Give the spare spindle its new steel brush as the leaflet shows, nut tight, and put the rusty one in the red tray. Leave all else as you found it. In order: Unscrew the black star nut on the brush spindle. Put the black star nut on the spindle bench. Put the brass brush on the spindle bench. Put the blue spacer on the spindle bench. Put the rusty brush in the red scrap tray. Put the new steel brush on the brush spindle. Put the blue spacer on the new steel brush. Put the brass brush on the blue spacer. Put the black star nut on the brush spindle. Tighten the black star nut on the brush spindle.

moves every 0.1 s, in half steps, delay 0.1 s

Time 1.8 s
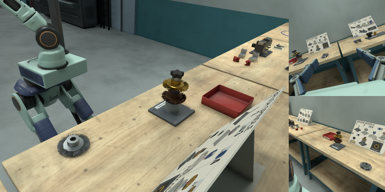C531 R350588405571507430429508430138e333506481

hold
B501502500
B505507500
B510515500
B514522500
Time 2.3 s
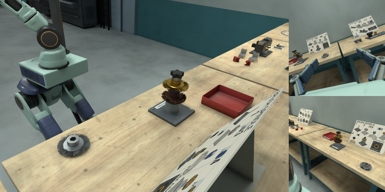C531 R352588406571506430429508430138e335506481

B517526500
B519530500
B520532499
B521533499
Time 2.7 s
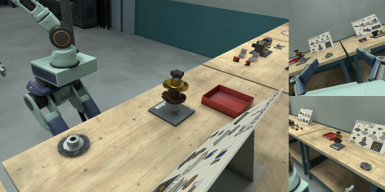C531 R365588411571507430429508430138e347506487

B520531500
B518528500
B515523500
B511517500
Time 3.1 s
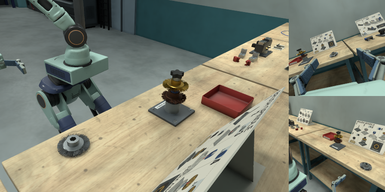C531 R380588418570507429429508430138e362506493

B506510500
hold
hold
hold
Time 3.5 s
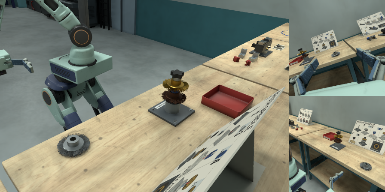C531 R384588420570507429429508430138e367506496

hold
hold
R513500500505500507460
R528498501509496514460
R555494500519484523460
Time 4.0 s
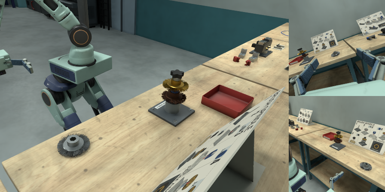C531 R384588419570509429429507430138e369505496

R576492495527472529460
R592488491530464532460
R599484491531458534466
R601482493526462533500
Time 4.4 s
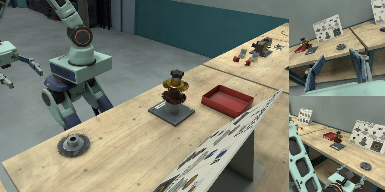C531 R400586418578535448442508419089e386495496

R604482494522466533500
R603482498515470531500
R601482499509474531500
R602480501504478530500
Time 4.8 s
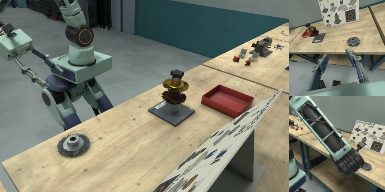C531 R423582417576561478463512408070e403489497

R602480501502482529500
R602482503499484528500
R599484506498488526500
R602482507496490527500
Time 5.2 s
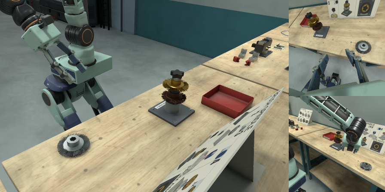C531 R446578417562578490475507403070e415486502

R604482506494490525500
R604482508496492525500
R601482510496494525500
R601482510495494523500
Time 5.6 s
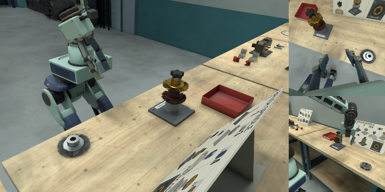C531 R469574418545589492482500402070e421485506

R603482511497496522500
R606484512499496522500e514512449
R602486513499498522500
R599484512501500521500
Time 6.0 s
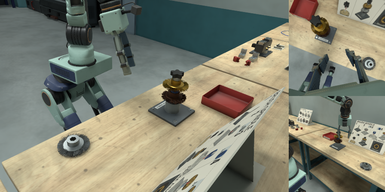C531 R492571421528596492487496401070e425486498

R605484517503498520500
R601486516505500520500
R601486518504500518500
R596488515505500515500
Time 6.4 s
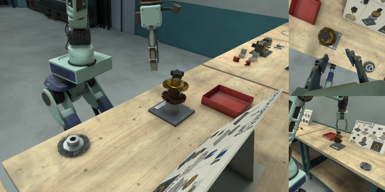C531 R511567423514599494488496401070e437494482

R583488514506502513500
R558492509505502509500
R534496507504500505500
R513498502503500501500
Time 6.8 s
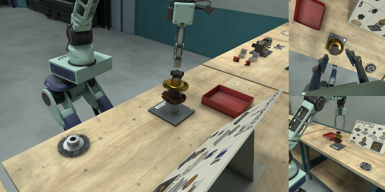C531 R531564427502600499487499401070e457506473

hold
hold
hold
hold
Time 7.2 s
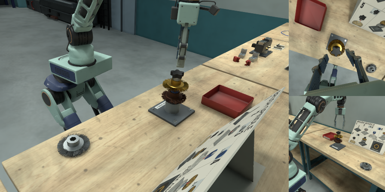C531 R534564427500600500487500401070e460508472

R501508502
R499520503
R497538503
R497548503e485496493
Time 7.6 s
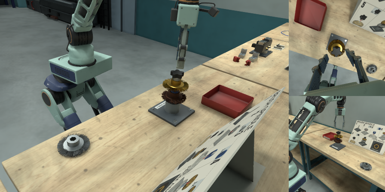C531 R534565427500600500487500401070e459507472

R497550503
R499542503
R499532503
R500522500500500500460
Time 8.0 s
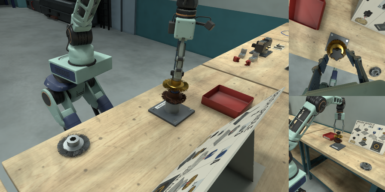C531 R533577428500600500487500401070e457507471

R500512500500500500460
R500506500500500500460
R500500500500500500460
R499500498500500500490
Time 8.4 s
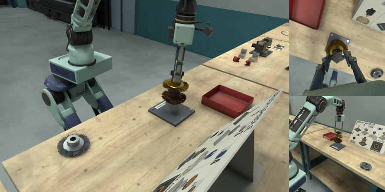C531 R533580428500600500487500401048e457507471

R499500498500500500490
R499500498500500500490
hold
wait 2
R499500498500456500500
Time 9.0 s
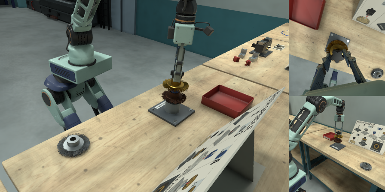C531 R533580428500600500487500401047e457507471

R499500498500412500500
R499500498500400500500e489510481
R499500498500398500500
R499500498500398500500
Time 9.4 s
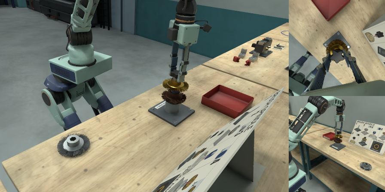C531 R533580428500600500547500412047e455508468

R499500498500396500500e489512481
R499500498500396500500
R501500497500396500500
R501500497500398500500e493514479
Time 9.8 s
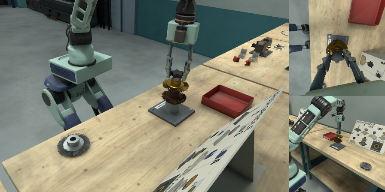C531 R533580428500600500596500471047e453511464

R501500497500396500500
R501500497500396500500
R501498497500396500500e495518480
R504498499500396500500
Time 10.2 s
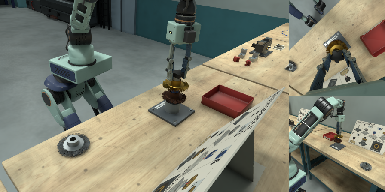C531 R533580427500600500588500548047e452513460

R504498499500396500500
R504498499500396500500e496518482
R504498499500396500500
R504498499499398498500
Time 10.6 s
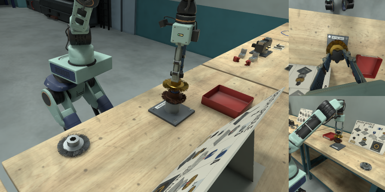C531 R533580427500600500528500596047e451517456

R504496501497398499500e499518484
R504496501499398498500
R504496501499396498500
R503496501499398498500e500516487
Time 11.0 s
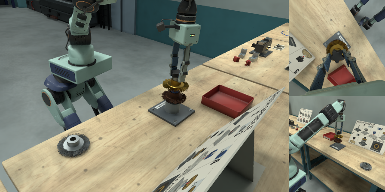C531 R534580427500600500451499587047e451521453

R503496501499398498500
R503496501499398498500
R503494501499396498500e499518485
R503494501499398498500
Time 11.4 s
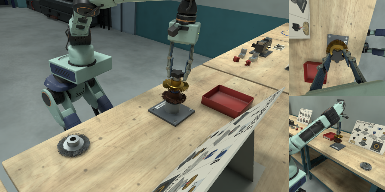C531 R534580428500600500407499537047e451525450

R503494501499398498500
R501494502499396498500e501516489
R501494502499404498500
R503494501499442498500
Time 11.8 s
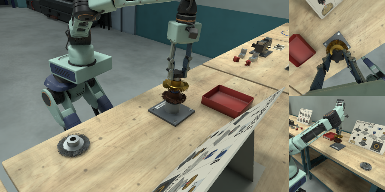C531 R534580428499600500409500460047e451529447

R503494501499480498500
hold
hold
R503494501499500498516
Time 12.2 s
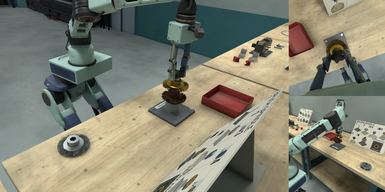C531 R534580428499600500422500437047e451530447

hold
hold
hold
R500502500500508500500
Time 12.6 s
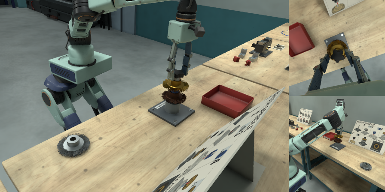C531 R534579428500600500422500437063e451529447

R500500500500546500500
R500500500500584500500e500490506
R500500500500600500500
R499502498502602499500
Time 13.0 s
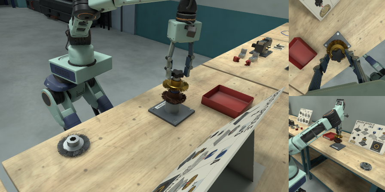C531 R534579428500600500403500476063e451528448

R500500500502604499500e497484510
R500498500500606500500
R500500500500604500500
R500500500500602500500e498484513
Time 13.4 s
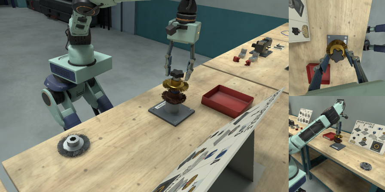C531 R534579428500600500416500554063e450524450

R498500501500602500500
R500500500502602499500e500486513
R500500500502604499500
R499500498500604500500
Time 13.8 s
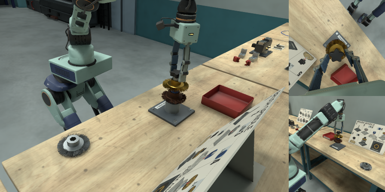C531 R534579428500600500470500595063e451520454

R499500498500606500500e501484515
R500500500500604500500
R499500498500604500500
R500498500500604500500e503484516
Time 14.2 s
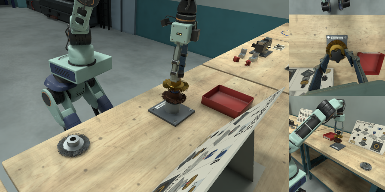C531 R534579428500600500556500583063e452517457

R500500500500604500500
R500502500499604498500
R500500500499604498500e503488516
R498498501500604500500
